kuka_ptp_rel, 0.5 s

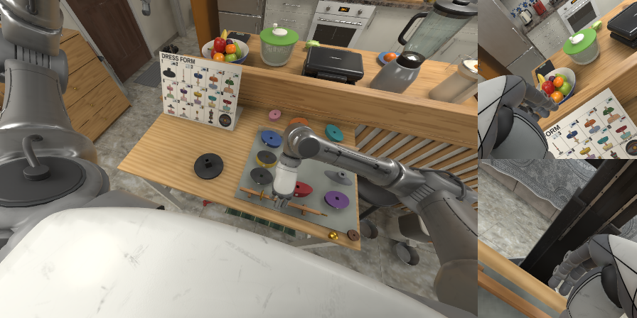R joints 50 35 -65 126 99 -98 -81, 345 -66 88, 0 0 -100, -100 1 0, 38, tips 14 24 134, 26 78 135, 7 78 135, -10 44 72. L joints 59 69 -8 121 77 -113 50, 570 362 524, 0 0 -100, -100 0 0, 104, tips 9 10 133, 25 -112 135, 7 -113 135, -11 -113 131. Torso joints 815. Base. Camera 120 23 658, 49 16 -86, 31 -95 0

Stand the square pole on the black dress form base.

R: PTP_REL {A1 -2.83, A2 -0.95, A3 -3.24, A4 -3.53, A5 -5.12, A6 1.36, A7 -3.93}
R: GRIP(38.3)
